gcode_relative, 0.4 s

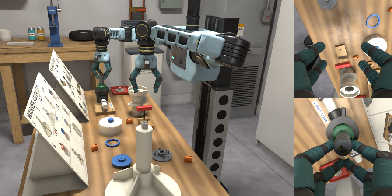R 486 -136 156, 0 -1 -100, 89 -46 0, 22, tips 19 -19 131, 19 19 130, -19 8 130, -19 -3 129. L 370 300 229, 0 -1 -100, 97 -25 0, 59, tips 19 38 131, 19 -38 131, -19 -38 131, -19 38 131. Base. Camera 636 1230 568, -26 -89 -37, -96 27 2

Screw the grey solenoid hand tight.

T1 G91 G1 X-4.1 Y3.3 Z0.0 A0.3 B-0.2 C-16.3 S7.1
T2 G91 G1 X0.0 Y0.0 Z0.0 A0.0 B0.0 C0.0 S59.6
